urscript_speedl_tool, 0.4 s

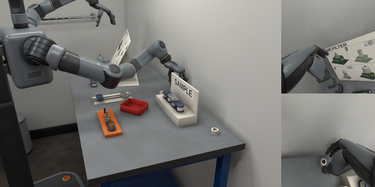R 187 507 1287, 1 100 0, 93 -1 -37, 42, tips 17 18 124, 26 75 125, 6 77 125, -13 40 66. L -234 238 1695, 1 100 1, -85 1 -53, 96, tips 17 13 122, 29 -106 123, 6 -107 125, -18 -107 121. Base. Camera 560, -1 40 92, 100 2 0

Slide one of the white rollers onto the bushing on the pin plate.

speedl(in_tool([0.002, 0.005, 0.012, 0.00, 0.01, 0.47]), a=5) # right
rq_move(144) # right
set_thumb([0.000, 0.000, 0.000]) # right
set_index([0.000, 0.000, 0.000]) # right
set_middle([0.000, -0.003, -0.001]) # right
set_ring([0.000, 0.000, 0.000]) # right
speedl(in_tool([0.000, 0.000, 0.000, 0.00, 0.00, 0.00]), a=5) # left
rq_move(0) # left
set_thumb([0.000, 0.000, 0.000]) # left
set_index([0.000, 0.000, 0.000]) # left
set_middle([0.000, 0.000, 0.000]) # left
set_ring([0.000, 0.000, 0.000]) # left
set_base([0.000, 0.000, 0.000])
